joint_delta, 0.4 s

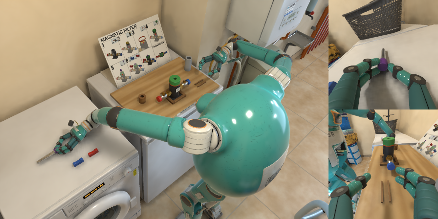R joints 24 70 -20 88 142 -77 0, 405 -282 118, 1 94 -34, 100 -1 0, 54, tips 0 -36 146, 12 35 147, -12 35 147. L joints 80 42 -125 50 -123 88 30, 524 584 21, -3 97 -23, 95 -4 -31, 15, tips 0 17 145, 12 -15 146, -12 -14 146. Torso joints 485. Base. Camera -291 711 1116, 47 -46 -75, -66 -75 4

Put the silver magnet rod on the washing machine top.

R500500500500500500500501t500500500i500500500m500501500 L498499500497500498500502t500502500i500498500m500498500 B500500500
